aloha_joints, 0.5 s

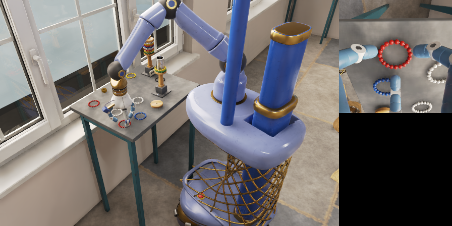R joints -30 47 41 101 -41 48 108, 297 413 819, 0 0 -100, 96 -29 0, 59, tips 0 -38 139, 32 18 139, -32 18 139. Torso joints 498. Base. Camera -609 892 1609, 62 -51 -60, -64 -76 -2
[-0.528, 0.819, 0.717, 1.765, -0.709, 0.832, 1.882, 0.41, 0.000, -0.038, 0.139, 0.032, 0.018, 0.139, -0.032, 0.018, 0.139, 0.498, 0.000, 0.000, 0.000]

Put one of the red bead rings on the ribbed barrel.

[-0.540, 0.834, 0.703, 1.762, -0.719, 0.819, 1.888, 0.41, 0.000, -0.037, 0.139, 0.032, 0.018, 0.139, -0.032, 0.019, 0.139, 0.498, 0.000, 0.000, 0.000]
